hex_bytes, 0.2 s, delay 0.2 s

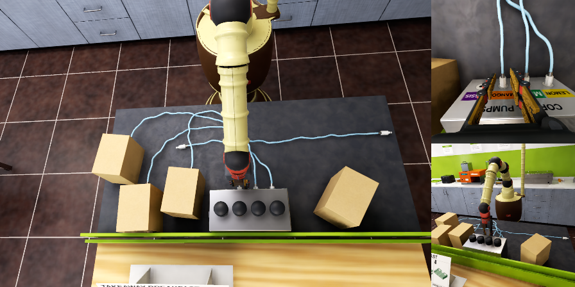R -19 1064 245, 0 100 -5, 100 0 0, 36. Base. Camera 1148, -10 93 36, 99 11 0

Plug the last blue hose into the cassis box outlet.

8B7AAA7647E680964EB9E800800800
